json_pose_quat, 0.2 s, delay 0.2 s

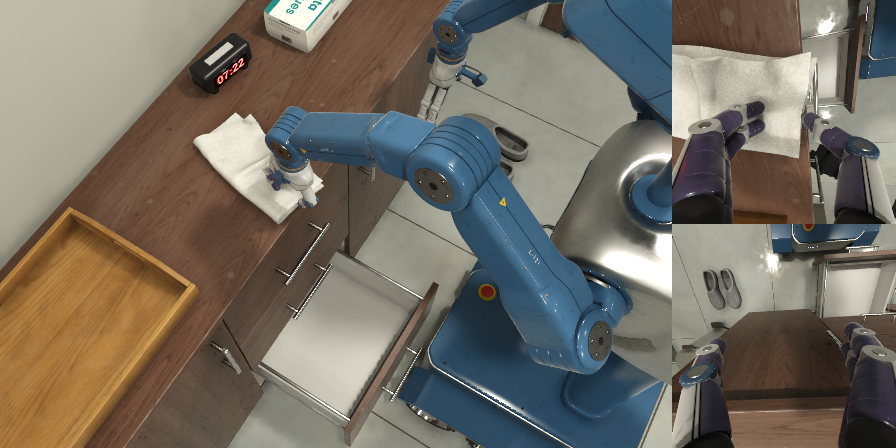R 501 -211 801, 0 -1 -100, 1 100 -1, 126, tips 0 -75 146, 12 74 147, -12 74 147. L 641 161 829, 13 -3 -99, -97 20 -14, 42, tips 0 30 145, 12 -29 147, -12 -29 147. Camera 213 629 1955, 25 -36 -90, -85 -53 -2
{"right": {"position": [0.501, -0.211, 0.801], "rotation": [0.000, -0.004, -1.000, 0.003], "gripper": 0.126, "thumb": [0.000, -0.075, 0.146], "index": [0.012, 0.074, 0.147], "middle": [-0.012, 0.074, 0.147]}, "left": {"position": [0.641, 0.161, 0.829], "rotation": [0.041, -0.631, 0.772, -0.055], "gripper": 0.042, "thumb": [0.000, 0.030, 0.145], "index": [0.012, -0.029, 0.147], "middle": [-0.012, -0.029, 0.147]}}

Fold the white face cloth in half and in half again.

{"left": {"position": [0.640, 0.161, 0.823], "middle": [-0.012, -0.029, 0.146]}}
